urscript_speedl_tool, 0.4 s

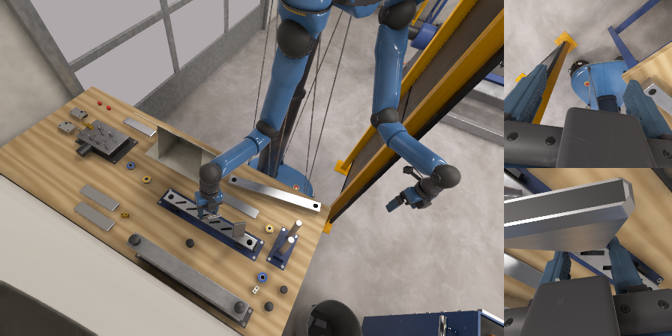R -94 923 369, -8 97 -24, -93 -16 -34, 47. L 652 817 384, 0 100 0, -98 0 -18, 94. Base. Camera 1884, 7 84 54, 100 -9 0

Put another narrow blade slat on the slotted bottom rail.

speedl(in_tool([0.049, -0.091, -0.002, 0.07, 0.52, 0.39]), a=5) # right
rq_move(163) # right
speedl(in_tool([0.000, 0.000, 0.000, 0.00, 0.00, 0.00]), a=5) # left
rq_move(0) # left
set_base([0.000, 0.000, 0.000])
